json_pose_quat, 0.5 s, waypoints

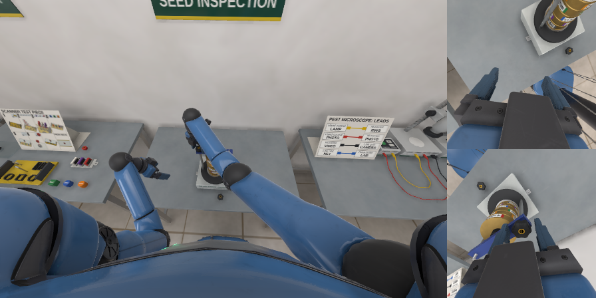R 569 167 1067, 0 0 -100, 44 90 0, 54. L 440 347 1035, 33 -26 -91, -61 -79 0, 94. Base. Camera 103 5 1719, 58 4 -81, 6 -100 0
{"right": {"position": [0.569, 0.167, 1.067], "rotation": [0.001, -0.224, -0.974, 0.000], "gripper": 0.054}, "left": {"position": [0.440, 0.347, 1.035], "rotation": [0.071, 0.925, -0.314, 0.202], "gripper": 0.094}, "base": [0.000, 0.000, 0.000]}

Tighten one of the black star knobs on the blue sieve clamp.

{"right": {"position": [0.570, 0.167, 1.066], "rotation": [0.001, -0.041, -0.999, 0.000], "gripper": 0.014}}
